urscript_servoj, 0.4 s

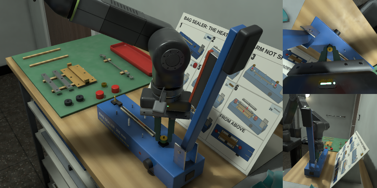R joints -65 54 61 0 64 -74, 380 542 83, 0 0 -100, -65 -76 0, 17. Torso joints 472. Base. Camera 816 198 571, -70 45 -55, 53 85 1
servoj([-1.1397, 0.9401, 1.0698, -0.0002, 1.1251, -1.2952])
rq_move(215)
set_torso([0.472])
set_base([0.000, 0.000, 0.0000])

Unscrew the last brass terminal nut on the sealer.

servoj([-1.1398, 0.9393, 1.0713, 0.0000, 1.1263, -1.2947])
rq_move(187)
